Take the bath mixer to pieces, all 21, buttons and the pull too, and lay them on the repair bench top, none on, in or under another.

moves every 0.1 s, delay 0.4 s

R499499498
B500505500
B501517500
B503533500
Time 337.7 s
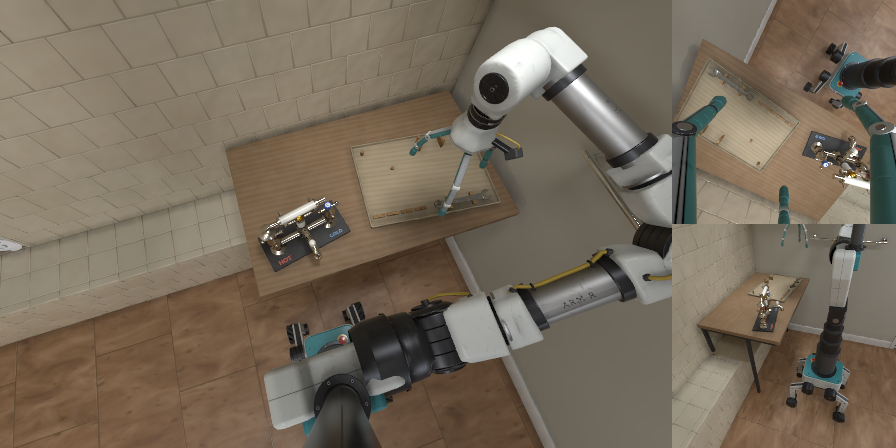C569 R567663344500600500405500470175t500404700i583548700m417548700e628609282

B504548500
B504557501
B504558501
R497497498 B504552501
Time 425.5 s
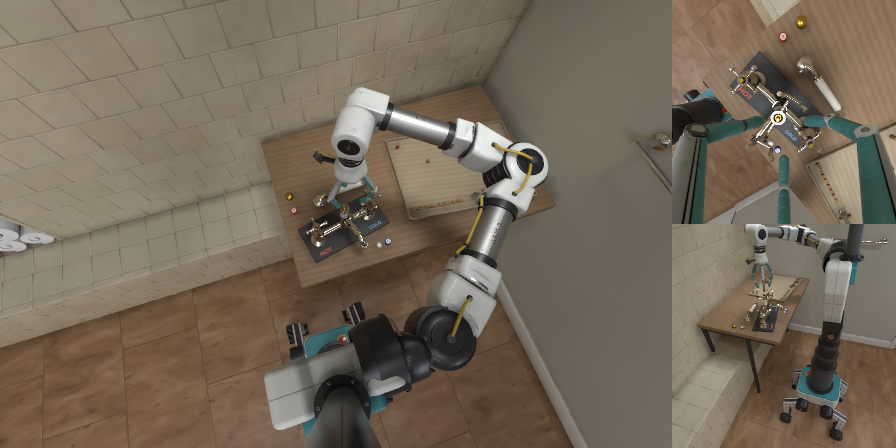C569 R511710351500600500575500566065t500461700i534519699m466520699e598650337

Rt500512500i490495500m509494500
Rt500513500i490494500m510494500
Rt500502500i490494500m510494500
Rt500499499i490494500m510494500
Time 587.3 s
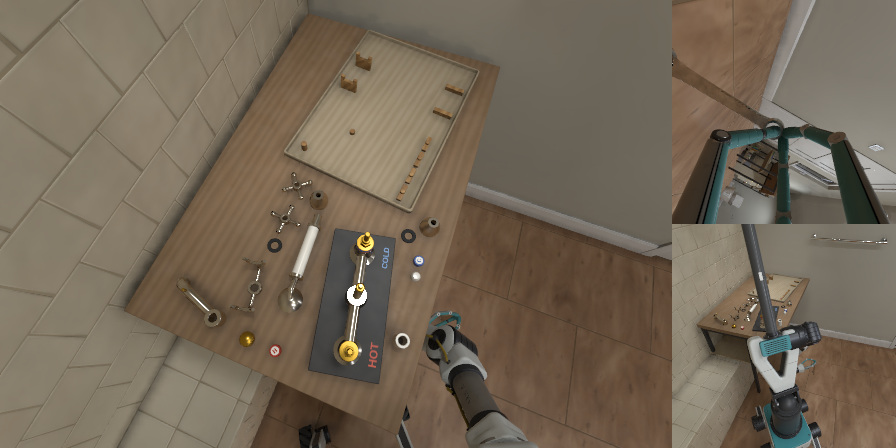C570 R616806273589505546505400502000t500489699i503500698m496501699e575714245

hold
hold
hold
hold
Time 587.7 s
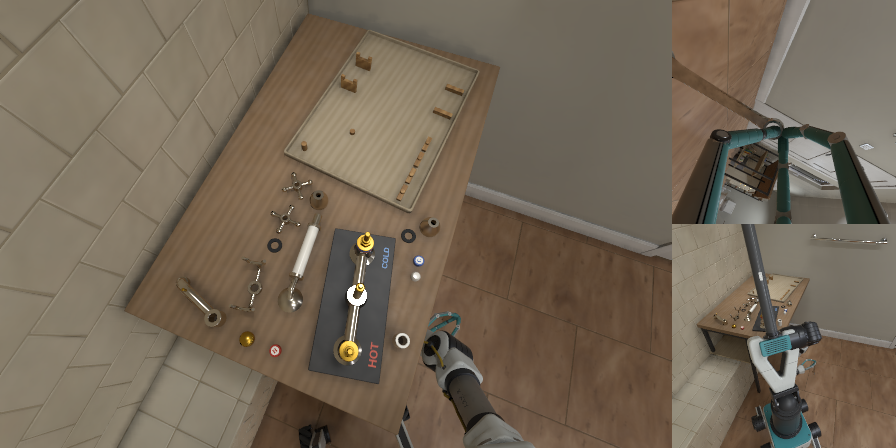C570 R616806273588502548502400501000t500489699i503500698m496501699e573716242

hold
R501497500
hold
hold
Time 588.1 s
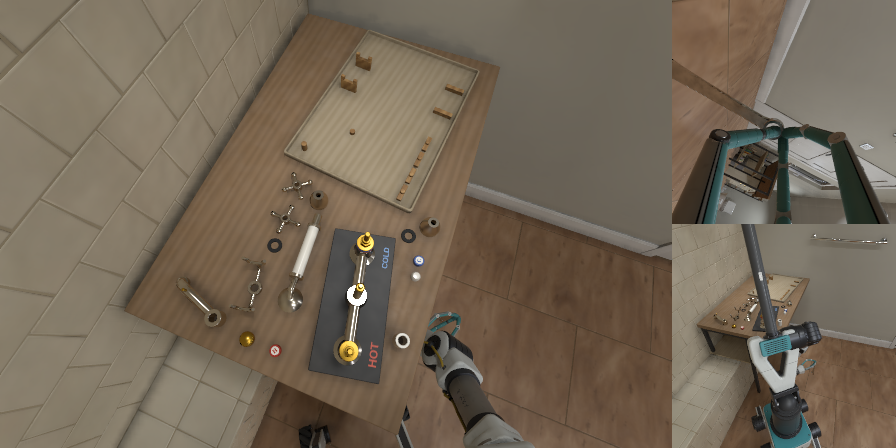C570 R616806273588502548502400501000t500489699i503500698m496501699e573716242

hold
R500498499
R500499499500500499500
R500500499
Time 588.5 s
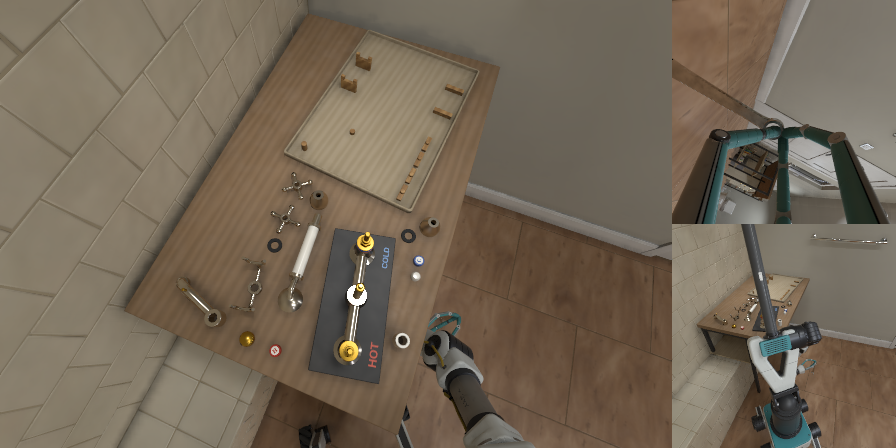C570 R616806273588502548502400501000t500489699i503500698m496501699e574716243

R500501499
R500501500
hold
R499500500
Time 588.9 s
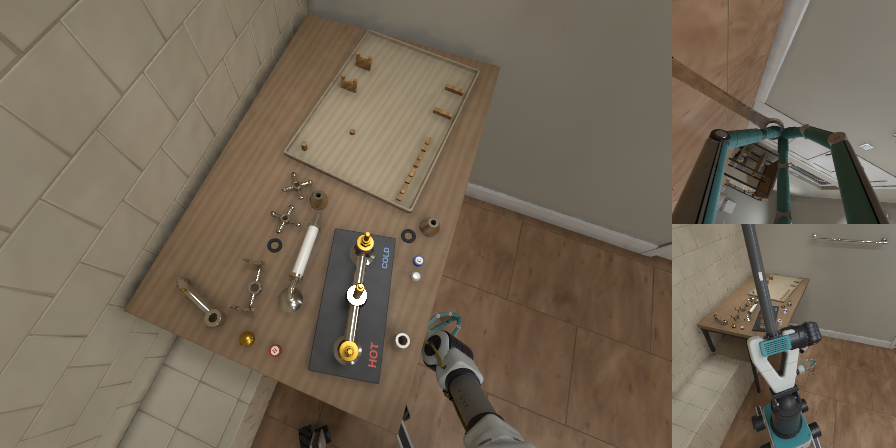C570 R616806273588502548502400501000t500489699i503500698m496501699e573716242

hold
R500500499
hold
R500500499
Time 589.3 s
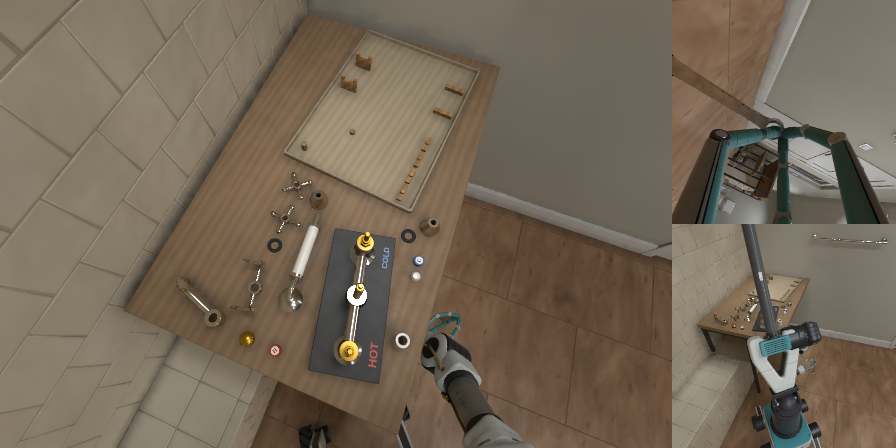C570 R616807273588502548501400501000t500489699i503501698m496501699e572717241

hold
R499500500
R500498500
hold
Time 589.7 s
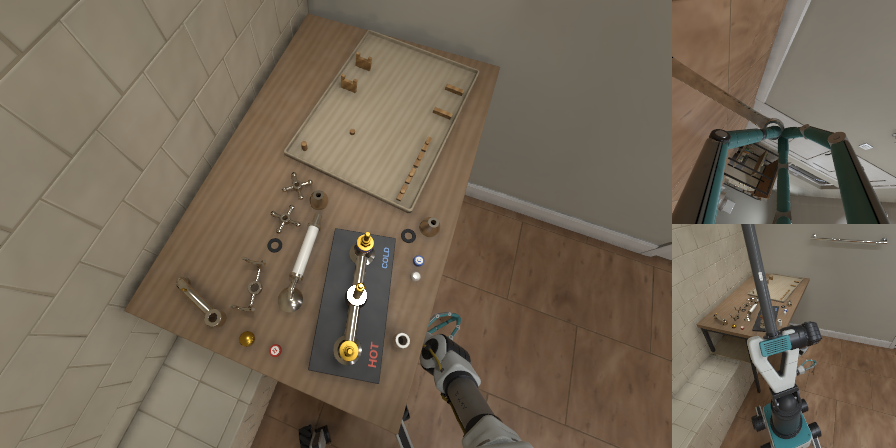C570 R617807273588502548501400501000t500490699i503501698m496501699e572717240

hold
hold
hold
hold
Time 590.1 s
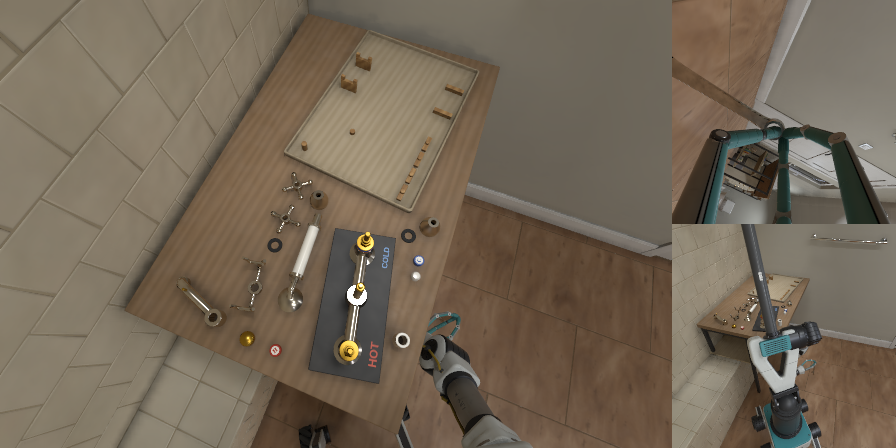C570 R617808273588502548501400501000t500490698i503501698m495502699e572718240

R499498499
R498499498
R495499497
R493499496
R490499494
R488500493
R487500492
R487501493
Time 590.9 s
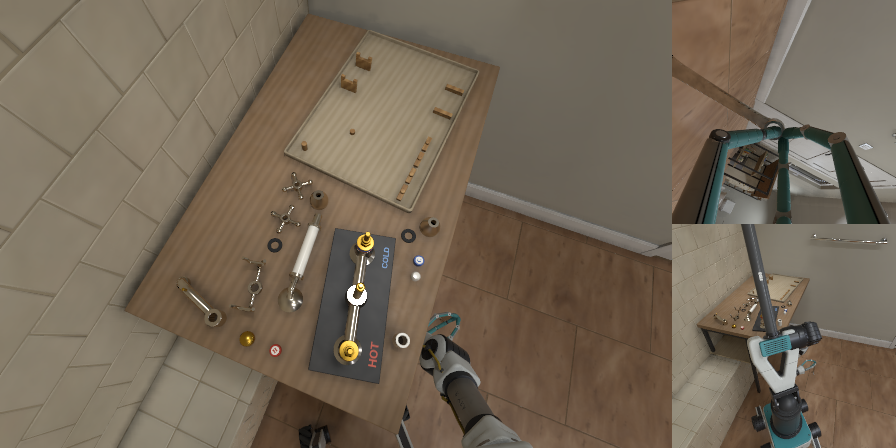C570 R616808273588502548501400501000t500490698i503501698m495502699e571718240

R489501494
R491501495
R495500496
hold
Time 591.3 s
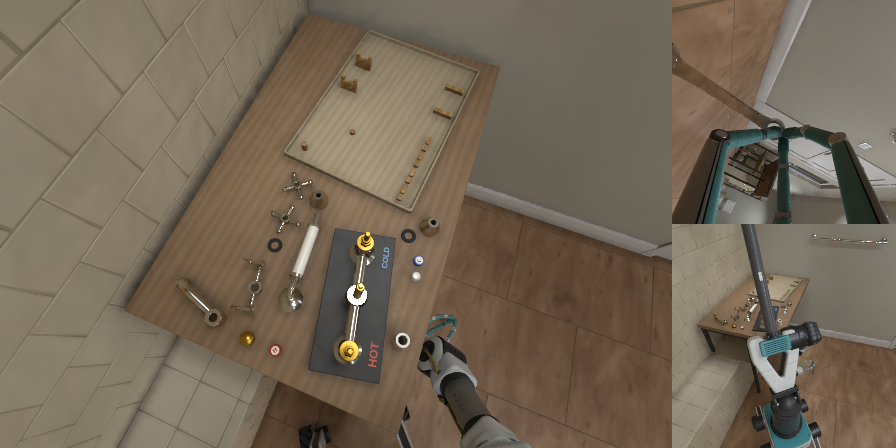C570 R612808271588502548501400501000t500490698i503501698m495502699e569719239

hold
Rt501511497m505494497
hold
hold
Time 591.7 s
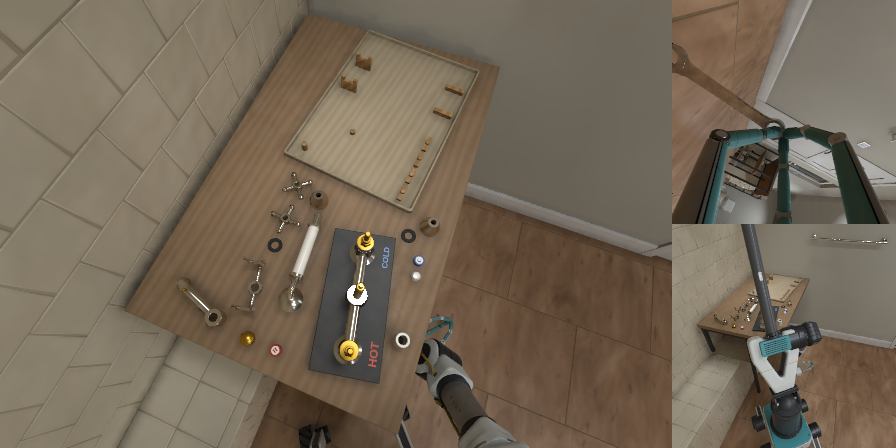C570 R609808269588501548501400501000t500490698i503502698m495502699e567719238

R500498500
hold
hold
hold
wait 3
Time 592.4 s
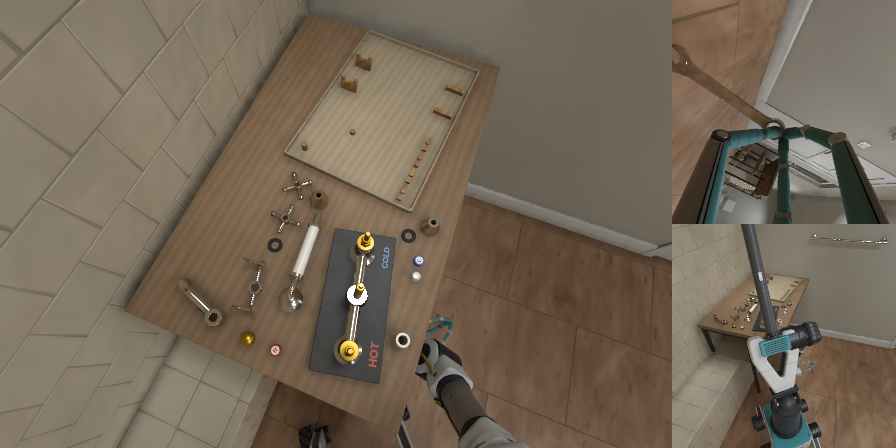C570 R609808269588502548501400501000t500490699i503501698m496502699e568719238

Ri493489495m504494497
Rt500508497i496492496m502496498
Rt500502499i500498499m499499500
Rt500499500i503500500m497500500
Rt500499500i504501500m496501500
Rt500498500i504501500
Rt500498500m497502500
Rt500497500
Rt500499500i504503501m497503501
Ri503503501
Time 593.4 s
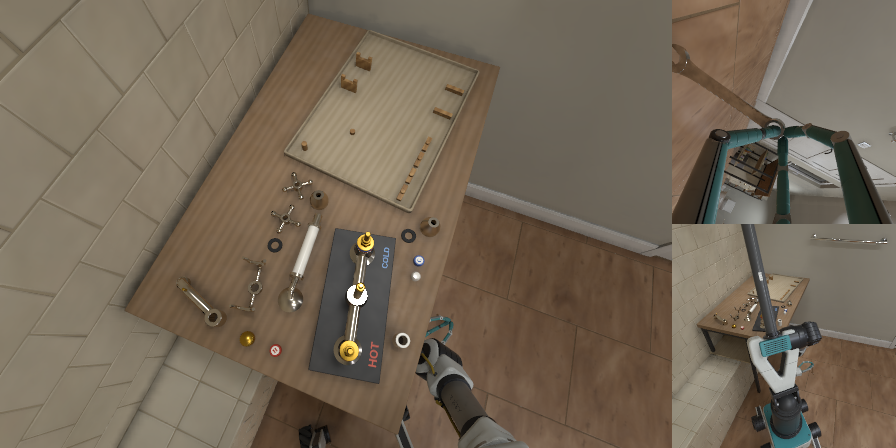C570 R609808269588502548501400501006t500488699i507503698m492503698e568719238

hold
hold
R500500500t500501501i499500501m502499500
R501502500t500503501i497499501m504498500
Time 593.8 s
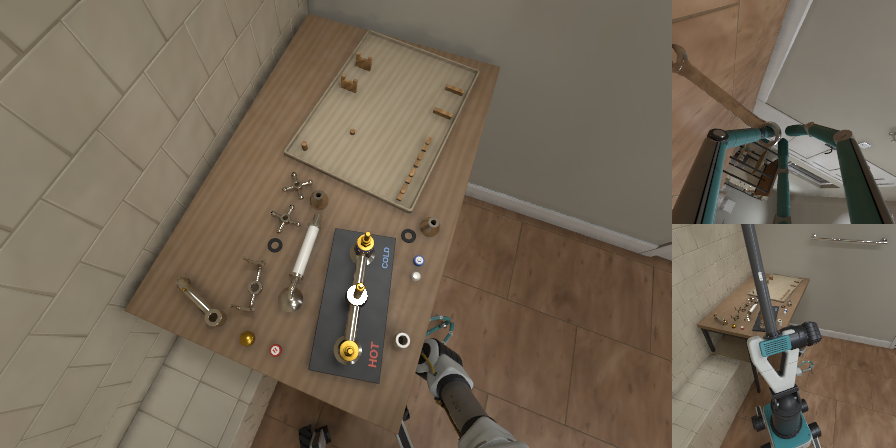C570 R609808269588502548501400501012t500487699i511506699m488506699e568719238

R502502501500500501500t500504500
R503502502500500502500t500505500i496498500m504498500
R507499504499500503500t500504500i495497500m504498500
R511498506498500505500t500504500m504498500
R517495508496500507500t500503500i496497500m504498500
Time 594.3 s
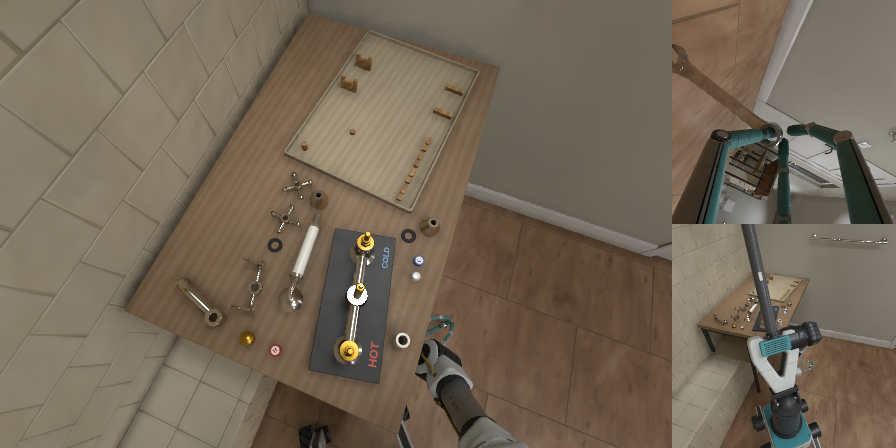C570 R609809269588502548501400501006t500491699i509505700m491504699e567720237

R522494511495500509500t500503499i495497498m504497498
R526493513494500511500t500507497i489493495m510494495
R529493515493500513500t500505498i492495496m507496497
R530494516491500516500t500504499i493495497
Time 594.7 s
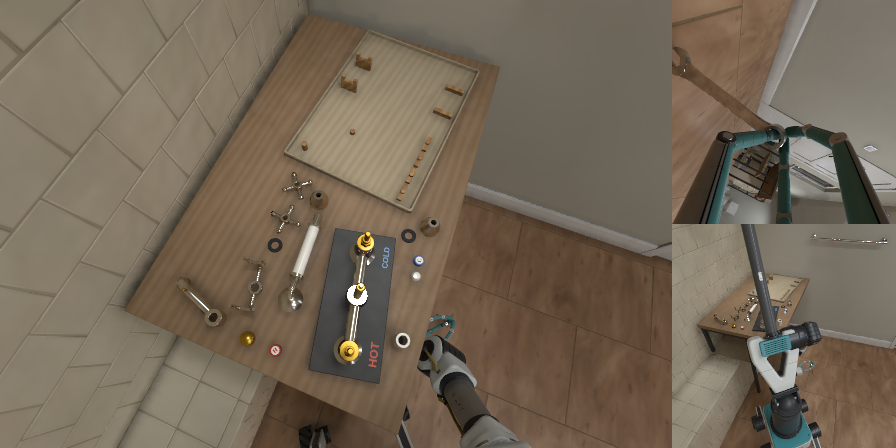C570 R612810271587507548507400503000t500496699i506504701m494504700e572716242

R531495516490500517500m506496498
R530497515489501519500
R528499514489501520500
R525500513489501521500
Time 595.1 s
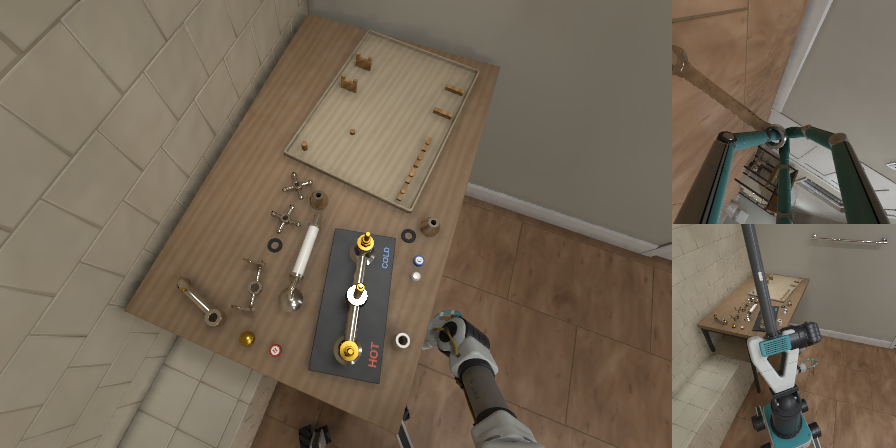C570 R621809276585524547521403512000t500496699i505504700m495504700e586706253

R523500511489500521500i494496497
R519500509489500520500
R516500507489500519500t500504498
R511500505490500518500e542471490
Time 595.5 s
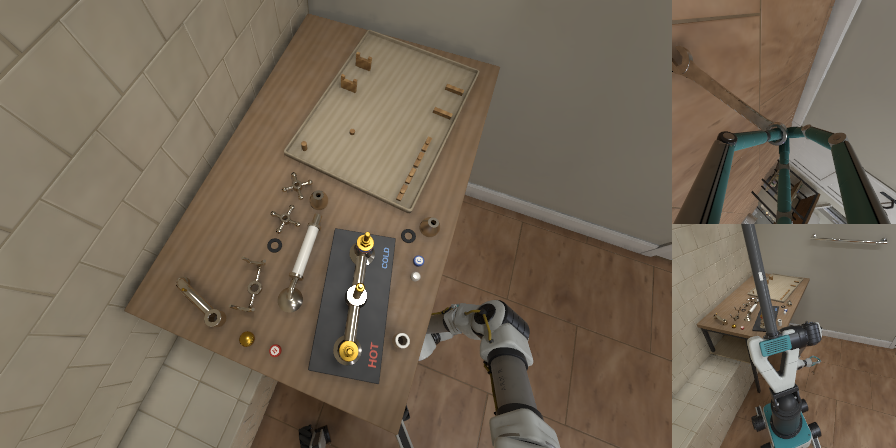C570 R630811281577548542542412523000t500496700i505504700m495503700e603690260

R508500504492500516500e539477486
R505500503494500513500e532484486
R503499502495500510500
hold
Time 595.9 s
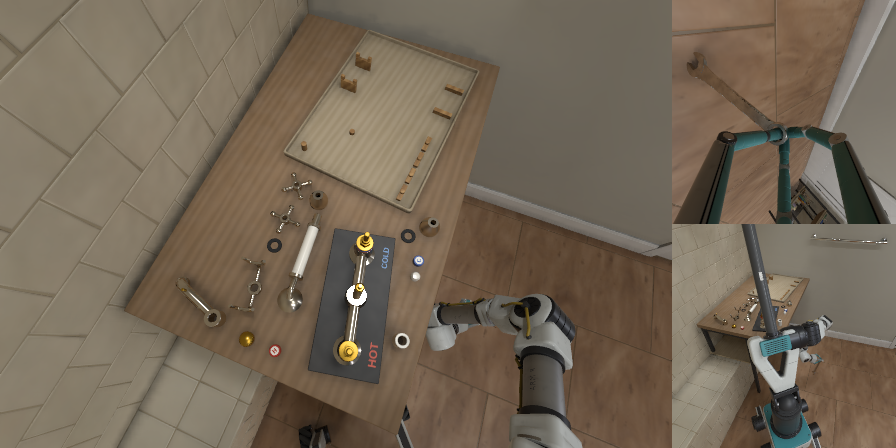C570 R635813283564568535560427533000t500495699i505504700m495504700e618677260

R500498500t500508497i489493495m511494495
hold
Rt500509497i488492495m511493495
hold
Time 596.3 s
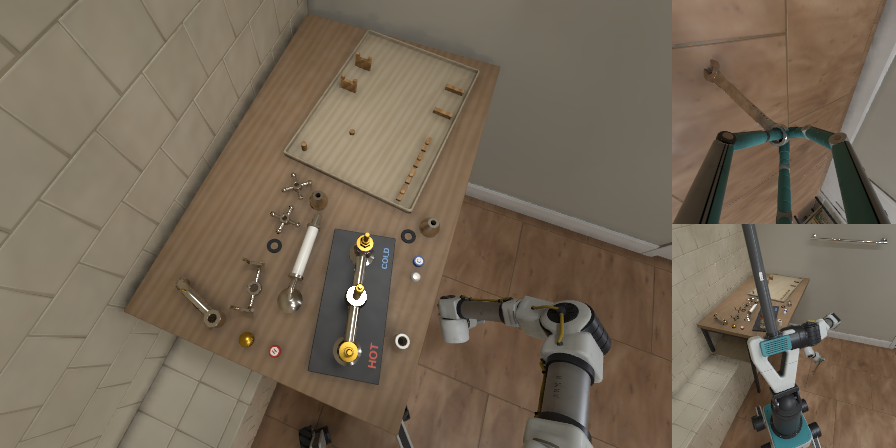C570 R635813283555578530569438537000t500496699i505504700m495504700e628672256

Rm511493495
R499497499500500501500t500511496i486491493m514492494
R496494497t500512495i484490492m515491493
R492491496499500502500t500513495i482489492m517490492
R489488494499500503500t500514494i482488491m518489491
R487485493498500504500t500514495m518489492
R486482492497500505500
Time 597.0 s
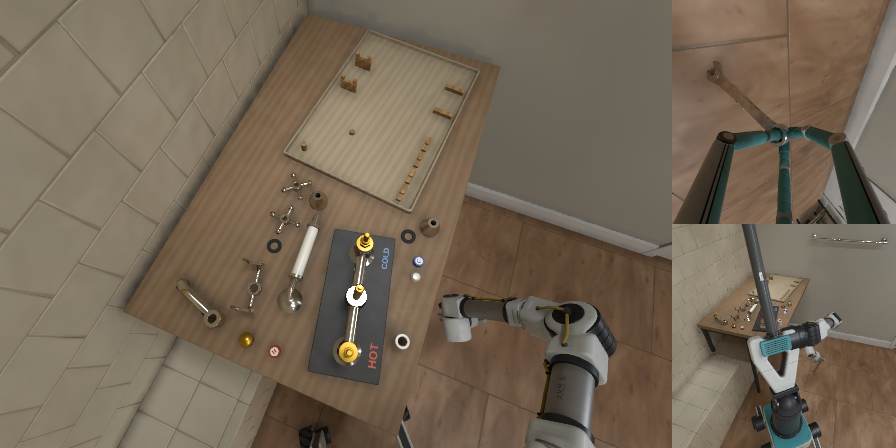C570 R635813283554579529569438538000t500496699i504503700m495503699e628671255

R484478491497502506500t500512496i484490493m515492494
R483473490496507507500m515492493
R481469490496513508500t500514495i482489492m517490492
R481465490496517509500t500515494i482489491
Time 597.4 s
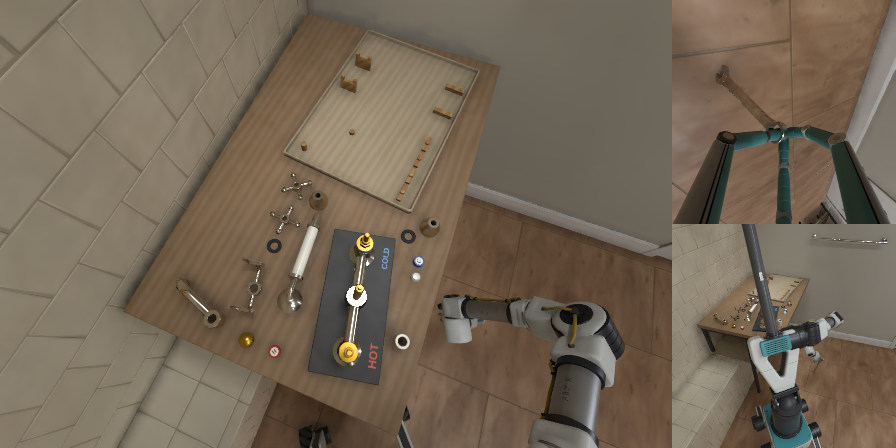C570 R631810281551581528571442539000t500496699i504503700m496502699e631667254

R481462490497520510500
R482459490497523510500e519476486
R483457490498525510500e519477484
R484456490498527510500
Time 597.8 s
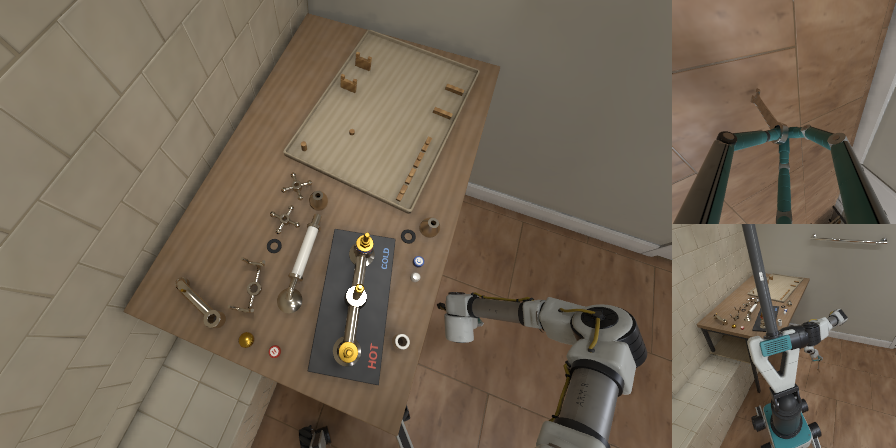C570 R625802278546586520579449535000t500496699i504503700m496503699e637660252

R486455490499529510500
R487454491500531510500
R487454492501533510500
R487454491501534509500
